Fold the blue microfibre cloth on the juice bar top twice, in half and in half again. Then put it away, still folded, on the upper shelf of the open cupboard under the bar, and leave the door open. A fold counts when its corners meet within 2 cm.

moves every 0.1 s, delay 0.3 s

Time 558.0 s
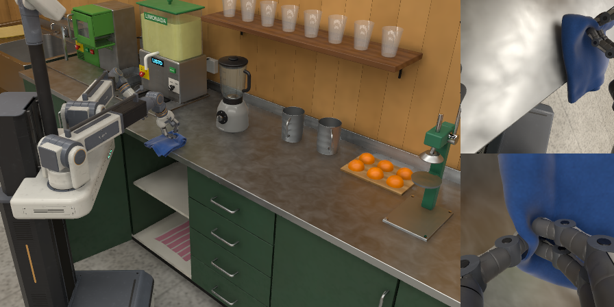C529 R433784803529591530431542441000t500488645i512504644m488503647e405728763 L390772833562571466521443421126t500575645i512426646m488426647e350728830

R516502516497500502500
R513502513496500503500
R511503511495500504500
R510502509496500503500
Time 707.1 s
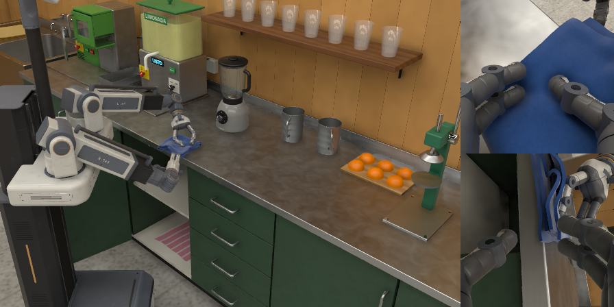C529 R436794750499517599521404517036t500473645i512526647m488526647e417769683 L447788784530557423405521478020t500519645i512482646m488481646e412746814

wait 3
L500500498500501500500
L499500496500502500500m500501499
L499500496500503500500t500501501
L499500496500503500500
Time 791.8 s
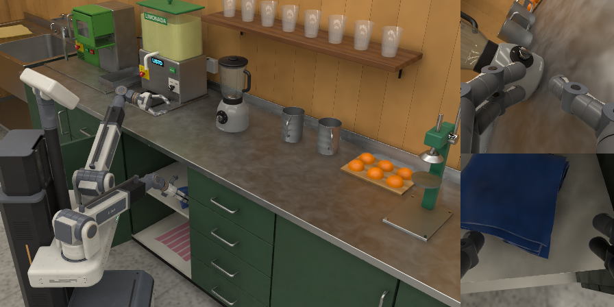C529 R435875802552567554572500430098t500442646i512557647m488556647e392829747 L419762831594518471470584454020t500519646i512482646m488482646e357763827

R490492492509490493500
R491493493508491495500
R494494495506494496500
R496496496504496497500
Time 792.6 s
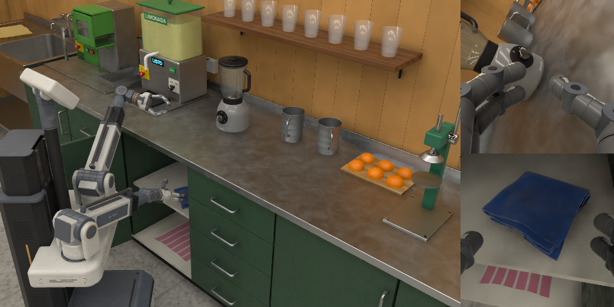C529 R428870797546546576586499449099t500442645i512557647m488557647e388834730 L419762830594518471470584454020t500519646i512482646m488482646e357763827

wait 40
R504503502498504503500t500505500i500496500m500496500
R508507505495508507500t500513500i500489500m500488500
R510508507494510508500t500512500i500489500
R510508507494511508500i500489500m500488500
R510508506494511507500t500504500i500488500m500488500
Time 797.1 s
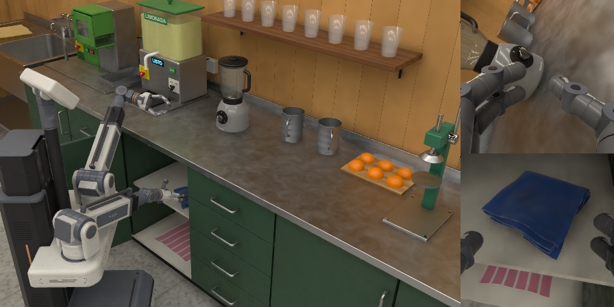C529 R429871798547549573584501446095t500444645i512556647m488556647e389834733 L419762830594518471470584454020t500519646i512482646m488482646e357763827

R510508506494511507500t500503500i500488500m500488500
R510508506493510508500t500505500i500488500m500488500
R510509507493510508500t500507500i500488500m500488500
R510509507494510508500t500511500i500488500m500488500
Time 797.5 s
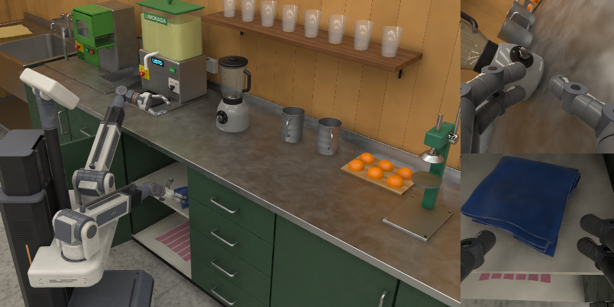C529 R434875801551561561574504433070t500454645i512542647m488541647e391832743 L419762831594518471470584454020t500519646i512482646m488482646e357763827

R510509507494510507500t500512500i500488500m500488500
R510509506494510507500t500512500i500494500m500494500
R509509506494510507500t500512500i500494500m500494500
R506511503496507505500t500505500i500499500m500499500
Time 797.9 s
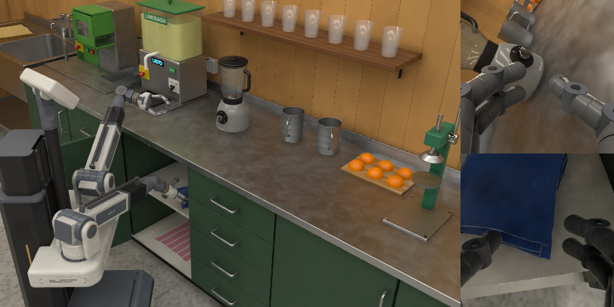C529 R438880804552572546562506422048t500463645i512528647m488527647e396831754 L419762831594518471470584454020t500519646i512482646m488482646e357763827

R502512501t500505498i500493498m500493498
R500510499t500503500i500498500m500499500
R500507499t500505499i500496499m500496499
R500504499t500512497i500492498m500492498
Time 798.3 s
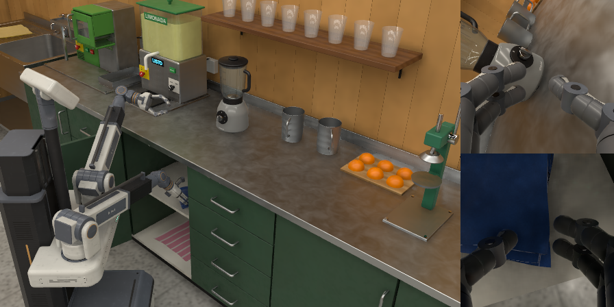C529 R441885805550579535552504415030t500474645i512522647m488521647e399832762 L419762831594518471470584454020t500519646i512482646m488482646e357763827

R500502499t500501500i500501500m500501500
R500501500t500502500i500498500m500498500
Rt500503500i500497500m500497500
Rt500503500i500496500m500497500
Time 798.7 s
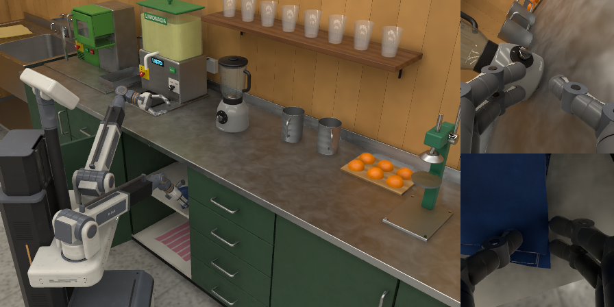C529 R441888805550579535552504415016t500482643i512516645m488515645e399835761 L419762831594518471470584454020t500519646i512482646m488482646e357763827

Rt500501500i500498500
Ri500499500
Rt500499501
R499498499500499500500m500499500
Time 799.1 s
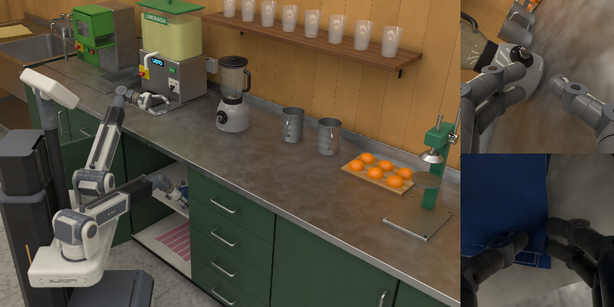C529 R441889806550579535553504415012t500484644i512514646m488513646e399835762 L419762831594518471470584454020t500519646i512482646m488482646e357763827

R499498500498497500500t500505499i500496499m500495499
R499498502496495500500t500511496i500491497m500491497
R499498502496496500500t500512495i500491497m500491497
Rt500507497i500494498m500494498
Rt500501500i500499501m500498500
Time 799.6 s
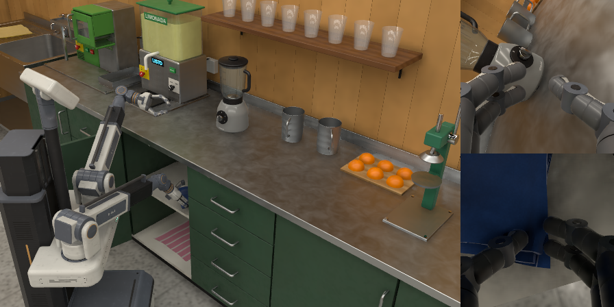C529 R441889806549580535555503417010t500485644i512512645m488511645e400834762 L419762831594518471470584454020t500519646i512482646m488482646e357763827

Rt500498502i500502502m500499501
Rt500497502i500503502m500500501
hold
Rt500498501i500502501
Rt500501500i500500501m500499500
Rt500508497i500495498m500494498
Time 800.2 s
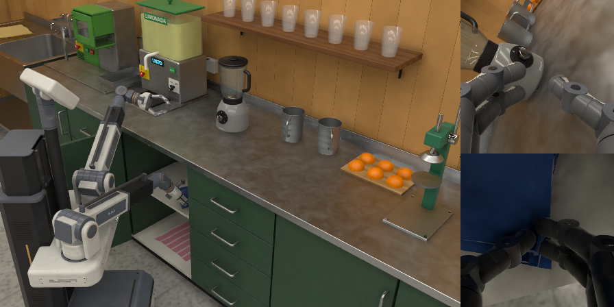C529 R441888806548581534557500418002t500489643i512507645m488508645e400834763 L419762831594518471470584454020t500519646i512482646m488482646e357763827

R501498500t500515493i500488495m500488495
Rt500517491i500486493m500485493
R500497499t500515492
R500496499
R500494499i500493497
R500492499t500514493
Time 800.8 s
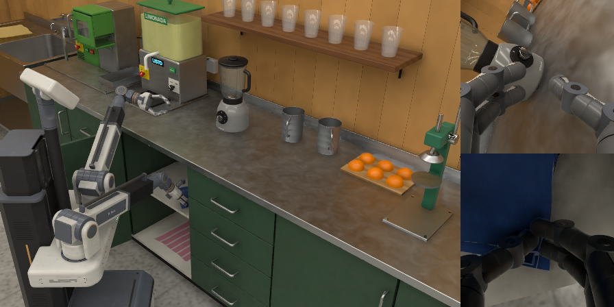C529 R441888806548581534557500418000t500493642i512500642m488507645e400834763 L419762831594518471470584454020t500519646i512482646m488482646e357763827

R499492499
R499494499m500485494
R500495500t500514492m500485493
Rm500484493
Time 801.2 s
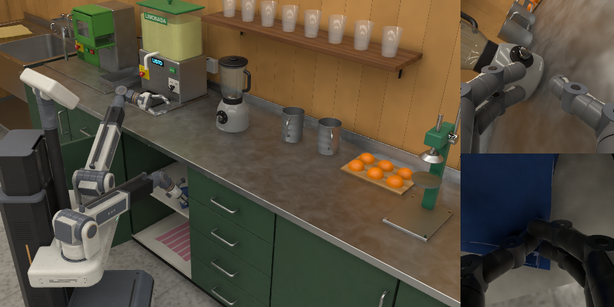C529 R441886806548581534557500418000t500493642i512500643m488507645e400832763 L419762831594518471470584454020t500519646i512482646m488482646e357763827

Rt500515492i500492496
R500498499
hold
hold
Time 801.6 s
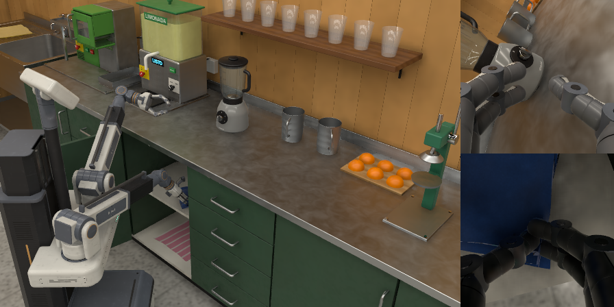C529 R441885806548581534557500418000t500494643i512500643m488507646e400831763 L419762831594518471470584454020t500519646i512482646m488482646e357763827

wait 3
R497498499500499501500
R495497499500498501500
R494496498500497500500
R494496498500497500500
R494496498500497500500
R495496499500497500500
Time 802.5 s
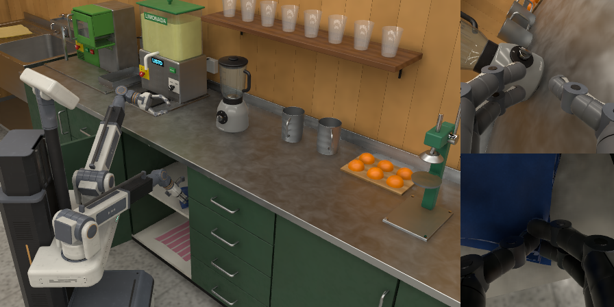C529 R439884806547581535559501419000t500494643i512500643m488507646e399830762 L419762831594518471470584454020t500519646i512482646m488482646e357763827

R496497499500498500500
hold
R499499499
hold
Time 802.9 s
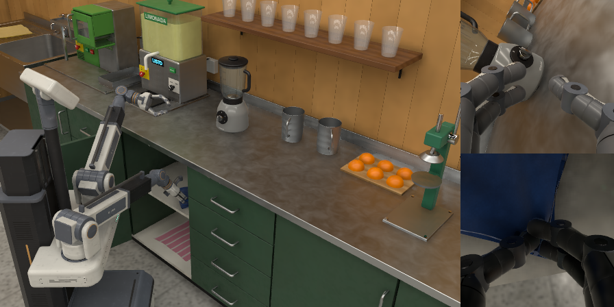C529 R437883806546581537562500422000t500494643i512500643m488507646e398829761 L419762831594518471470584454020t500519646i512482646m488482646e357763827

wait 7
R499494499500498500500
R498491499
R497494499501498500500
R497500499
R498506499500500500500
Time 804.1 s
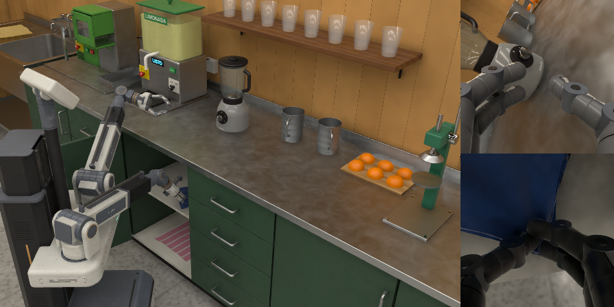C529 R437882806545581537563500423000t500494643i512500643m488507645e398828760 L419762831594518471470584454020t500519646i512482646m488482646e357763827

R498509499
R498510499
R499509499
R500507499
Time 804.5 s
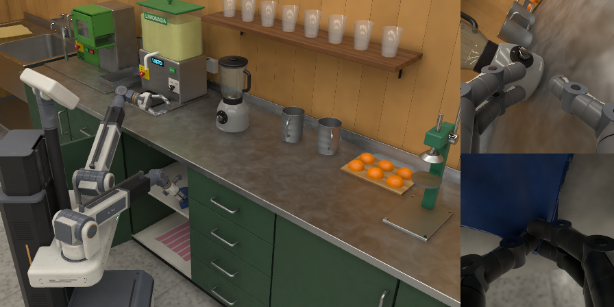C529 R436882805545581538564501423000t500494643i512500643m488507645e397829760 L419762831594518471470584454020t500519646i512482646m488482646e357763827

R500505499
hold
hold
hold
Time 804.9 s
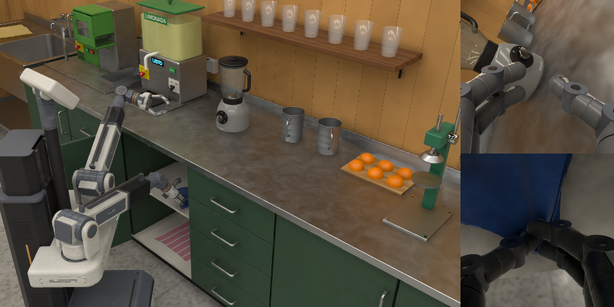C529 R435887805545581538564501423000t500494642i512500643m488507645e397833760 L419762831594518471470584454020t500519646i512482646m488482646e357763827

R501496498t500511494i500496498m500488495
R502494497500500499500t500496500i500511502m500503499
R502493496t500479503i500526504m500519501
R502494496t500479503i500532503m500523501
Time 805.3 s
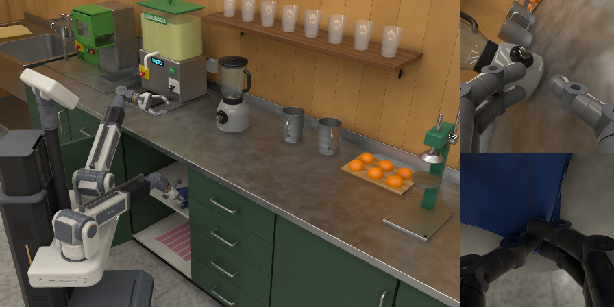C529 R435887805545581538564501423000t500494643i512500643m488507646e397833759 L419762831594518471470584454020t500519646i512482646m488482646e357763827

R503492497t500474502i500525502m500523501
R504490499t500486500
R504488500t500492500
R505487500t500498500
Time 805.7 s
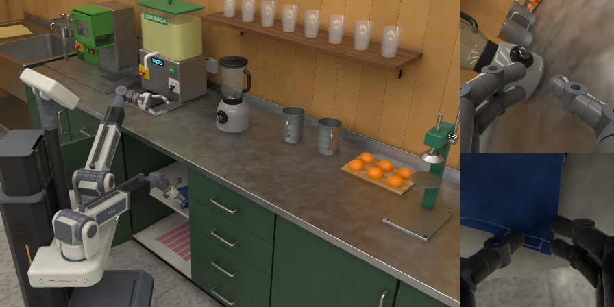C529 R437885804545581538564500423036t500473645i512528646m488526647e398831758 L419762831594518471470584454020t500519646i512482646m488482646e357763827

R505489501
R504492501
hold
hold
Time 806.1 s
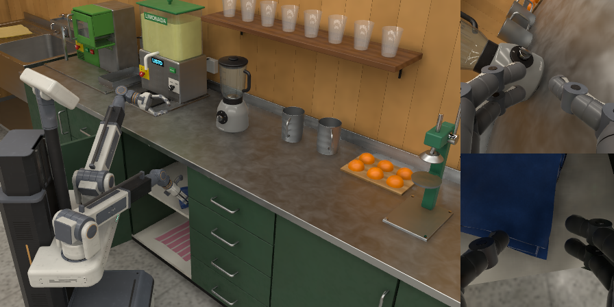C529 R439880804545581538564500423050t500466645i512533646m488533646e399827759 L419762831594518471470584454020t500519646i512482646m488482646e357763827

hold
R499498499502499499500t500491500i500509500m500509500
R497496498503498498500t500483500i500517500m500517500
R495494495504497496500t500478500i500524500m500523500
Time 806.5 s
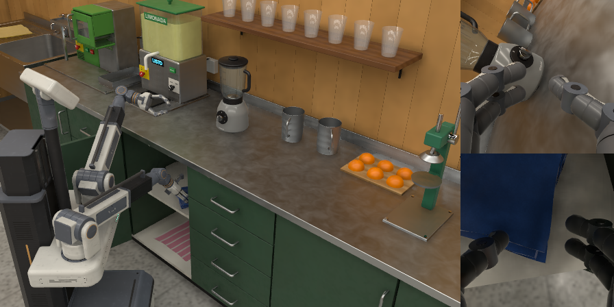C529 R439879804545581538564500423050t500466645i512533646m488533646e400826759 L419762831594518471470584454020t500519646i512482646m488482646e357763827

R492493494505495494500t500483500i500518500m500518500
R490492492507493493500t500490500
R489491492508491492500
R488491491509491491500
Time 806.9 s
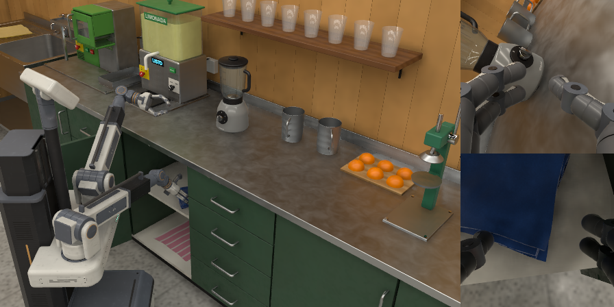C529 R437878803548576544568501426091t500446646i512554647m488553647e397827754 L419762831594518471470584454020t500519646i512482646m488482646e357763827

R488490491510491491500
R488490491510490492500
R489490491510491493500
R491492492509492494500
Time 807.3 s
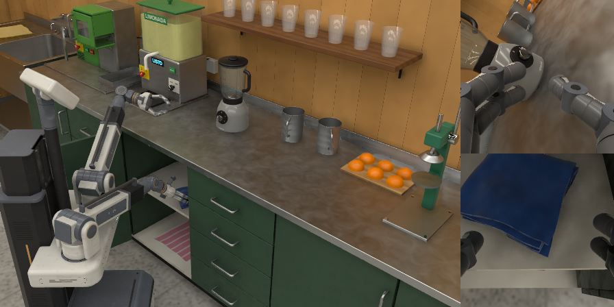C529 R432874800549563560577500436098t500442646i512557647m488557647e391830742 L419762831594518471470584454020t500519646i512482646m488482646e357763827

R492493493508493495500
R494494495506495496500
R496496497504497497500
hold
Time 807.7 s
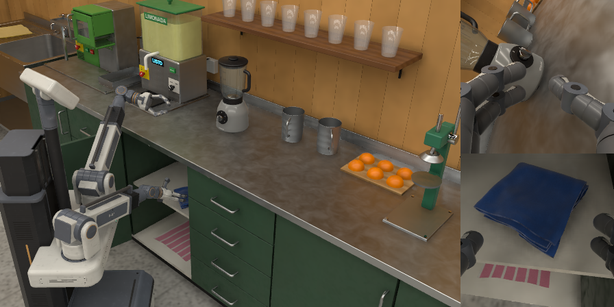C529 R428870797546550573584501446098t500442646i512557647m488557647e388833731 L419762830594518471470584454020t500519646i512482646m488482646e357763827

hold
R500499499
hold
Rt500497500i500503500m500503500
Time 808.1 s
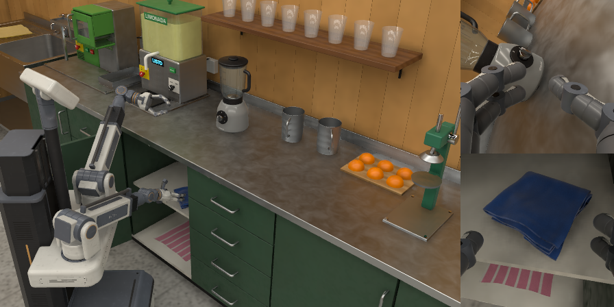C529 R427869797546547576586500448098t500442646i512557647m488557647e387834729 L419762830594518471470584454020t500519646i512482646m488482646e357763827

R498498497497500501500t500491500i500511500m500511500
R495498495495499503500t500484500i500515500m500515500
R492497493492498505500t500487500
R490497490488498507500i500507500m500507500
R488496487485498509500t500497500i500503500
R486495486484498509500
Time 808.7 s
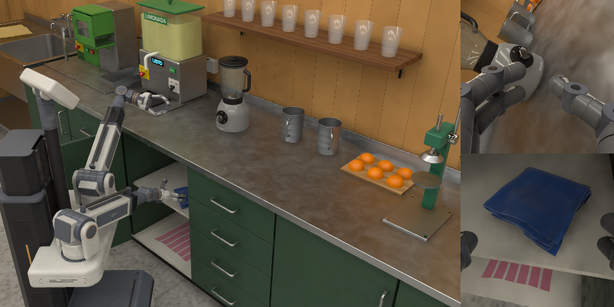C529 R426869796544550574586500449116t500433646i512567647m488567647e387832729 L419762830594518471470584454020t500519646i512482646m488482646e357763827

R486495485485497509500
R486496485485497508500
R486495485486498508500
R485493484486498507500
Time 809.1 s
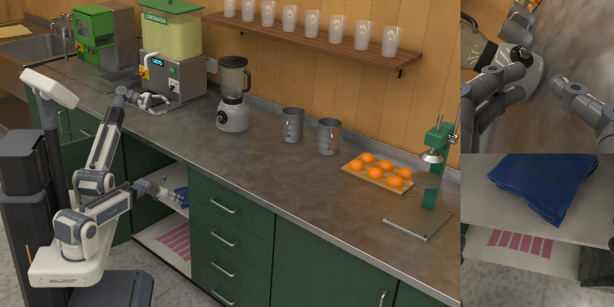C529 R420868790534571562587500452126t500425646i512574647m488574647e387821730 L419762830594518471470584454020t500519646i512482646m488482646e357763827

R485491482486497507500
R484490480486497507500
R484489479486498507500
R484489480486498507500
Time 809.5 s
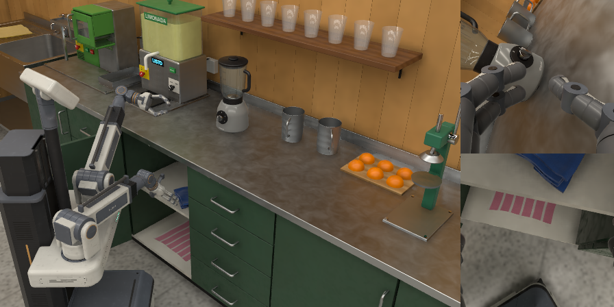C529 R415867784525584548589500454126t500425646i512574647m488574647e387815732 L419762830594518471470584454020t500519646i512482646m488482646e357763827

R486490482488498506500
R489491484489498505500
R492492488492498504500
R495495492495499503500
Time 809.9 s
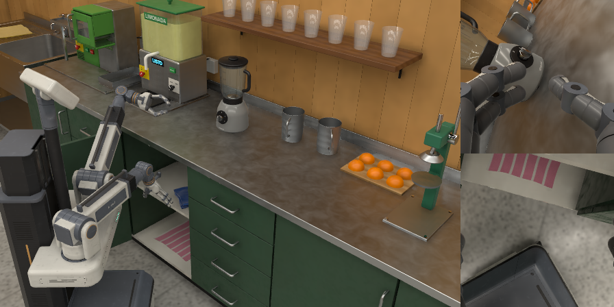C529 R407863774514595529591500458126t500425646i512574647m488574647e387805734 L419762830594518471470584454020t500519646i512482646m488482646e357763827

R497497495
R499498498499500500500
hold
hold
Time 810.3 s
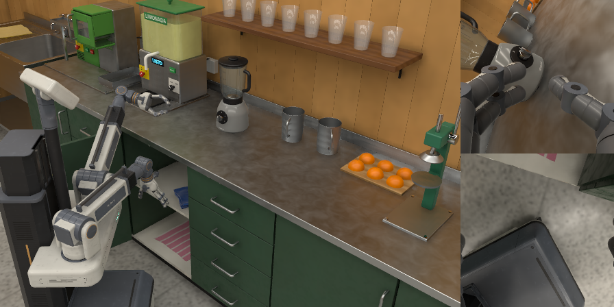C529 R404860769508598520591500459126t500425646i512574647m488574647e387803735 L419762830594518471470584454020t500519646i512482646m488482646e357763827

hold
hold
R500500500
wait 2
R500499499
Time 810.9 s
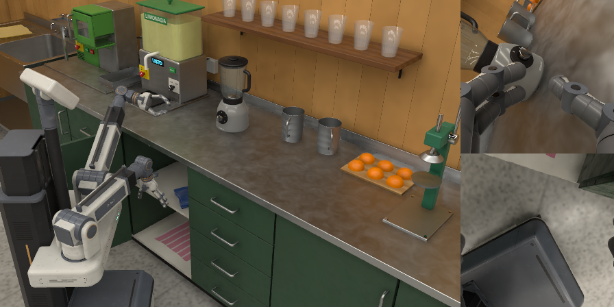C529 R404860769509598519591500459126t500425646i512574647m488574647e387803735 L419762830594518471470584454020t500519646i512482646m488482646e357763827

hold
hold
hold
hold
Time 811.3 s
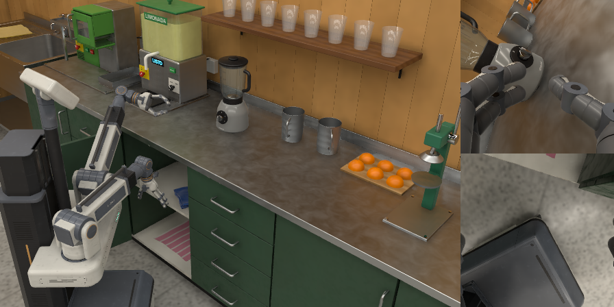C529 R404860769509598519591500459126t500425646i512574647m488574647e387803735 L419762830594518471470584454020t500519646i512482646m488482646e357763827

hold
hold
hold
hold
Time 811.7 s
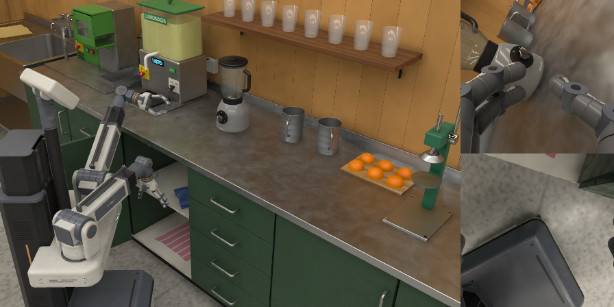C529 R404861769509598519591500459126t500425646i512574647m488574647e387803735 L419762830594518471470584454020t500519646i512482646m488482646e357763827

done
